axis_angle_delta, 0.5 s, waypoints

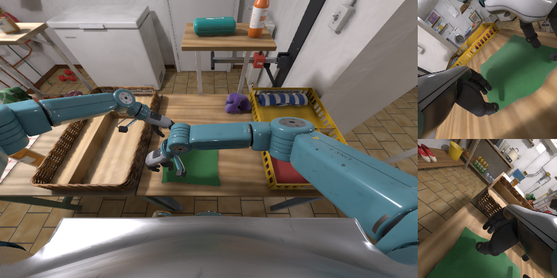R 326 179 56, 0 -1 -100, 1 100 -1, 34, tips 16 22 124, 21 71 125, 4 71 125. L 486 187 56, 0 -5 -100, -3 100 -5, 33, tips 15 -23 124, 21 -71 125, 4 -71 125. Base. Head 0 57. Camera 127 0 582, 54 0 -84, 0 -100 0

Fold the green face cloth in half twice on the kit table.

right position: -0.2 0.3 -3.2; rotation: -0.90 0.07 0.42 1.7; gripper: 3.4; thumb: 0.0 -0.1 0.0; index: 0.0 0.0 0.0; middle: 0.0 0.1 0.0
left position: 0.0 0.2 -3.2; rotation: -0.57 -0.12 -0.81 2.2; gripper: 3.3; thumb: 0.0 -0.1 0.0; index: 0.0 0.0 0.0; middle: 0.0 0.0 0.0
base: 0.0 0.0 0.0
